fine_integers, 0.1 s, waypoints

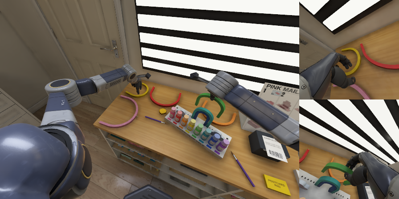R 607 -99 252, 22 -8 -97, 92 -33 23, 12, tips 15 35 123, 24 62 125, 5 62 124, -10 41 57, -22 41 52. L 652 354 102, -4 -7 -100, -95 -32 6, 35, tips 15 -22 125, 23 -72 126, 6 -71 126, -10 -40 66, -21 -39 59. Base. Camera 109 33 652, 64 28 -72, 40 -92 0
60742,-9871,25174,24059,16946,2025,1212,1546,3455,12290,2357,6174,12468,549,6160,12427,-973,4100,5707,-2169,4108,5156,65222,35352,10211,24812,-17851,123,3452,1483,-2195,12479,2328,-7182,12577,630,-7112,12559,-954,-4042,6634,-2122,-3936,5932,0,0,0

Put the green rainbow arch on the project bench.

59999,-9101,29492,22407,16089,3661,0,1846,6145,11091,2156,4767,11964,552,4877,11843,-1072,4228,5590,-2131,4088,5156,62537,31742,13857,22487,-18687,413,3505,1470,-2164,12480,2323,-7175,12579,627,-7031,12562,-955,-4044,6648,-2094,-3956,5940,50,4,4
